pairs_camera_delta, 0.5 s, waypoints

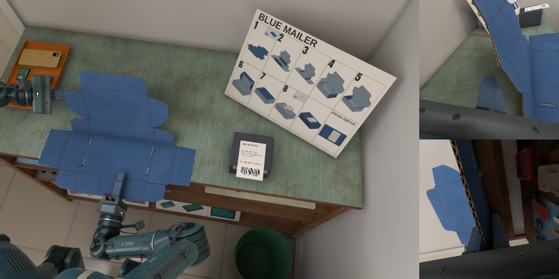R -268 116 1017, 14 -91 39, 0 39 92, 12. L -400 -133 1006, 92 -3 40, 2 100 4, 0. Base. Camera 984, 1 -40 -92

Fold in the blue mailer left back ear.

R: position x=-3 y=+10 z=-3 rotation rx=-0.2 ry=-2.9 rz=-6.6 | L: position x=+0 y=+0 z=+0 | base forward=+0 left=+0 turn_left=+0.0
